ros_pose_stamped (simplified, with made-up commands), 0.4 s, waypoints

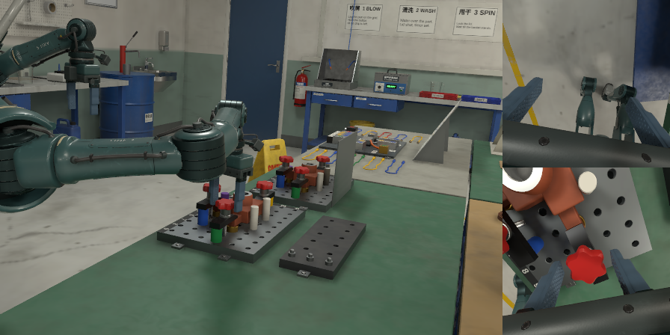R 508 -277 103, 0 0 -100, 11 -99 0, 62. L 425 225 263, 0 0 -100, 0 -100 0, 110. Base. Camera -293 -1078 467, 72 65 -24, 68 -73 7
right_pose: {position: {x: 0.5075, y: -0.2773, z: 0.1028}, orientation: {x: 0.998, y: 0.057, z: -0.001, w: 0.001}}
right_gripper: {position: 0.0622}
left_pose: {position: {x: 0.4246, y: 0.2255, z: 0.2634}, orientation: {x: 1.000, y: 0.000, z: 0.000, w: 0.000}}
left_gripper: {position: 0.1100}
base: {forward: 0.0000, left: 0.0000, turn_left: 0.000}

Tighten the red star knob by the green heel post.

right_pose: {position: {x: 0.5071, y: -0.2772, z: 0.1018}, orientation: {x: 0.998, y: 0.057, z: -0.001, w: 0.000}}
right_gripper: {position: 0.0164}
left_pose: {position: {x: 0.4246, y: 0.2253, z: 0.2634}, orientation: {x: 1.000, y: 0.000, z: 0.000, w: 0.000}}
base: {forward: 0.0003, left: 0.0002, turn_left: 0.000}
